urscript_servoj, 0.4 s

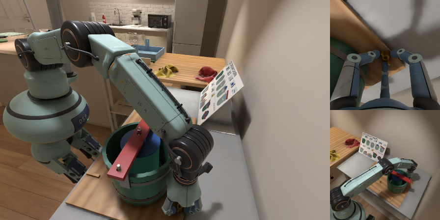R joints 33 64 52 5 58 48, 545 -367 809, 0 0 -100, 13 -99 0, 28, tips 0 -22 146, 20 11 146, -19 11 146. Torso joints 280. Base. Camera 496 -586 1295, -3 83 -56, 100 6 4
servoj([0.5698, 1.1223, 0.9027, 0.0844, 1.0076, 0.8301])
rq_move(204)
set_thumb([0.000, -0.022, 0.146])
set_index([0.020, 0.011, 0.146])
set_middle([-0.019, 0.011, 0.146])
set_torso([0.280])
set_base([0.000, 0.000, 0.0000])

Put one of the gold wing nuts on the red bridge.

servoj([0.5695, 1.1261, 0.9008, 0.0843, 1.0058, 0.8302])
rq_move(215)
set_thumb([0.000, -0.018, 0.146])
set_index([0.017, 0.009, 0.146])
set_middle([-0.017, 0.010, 0.147])
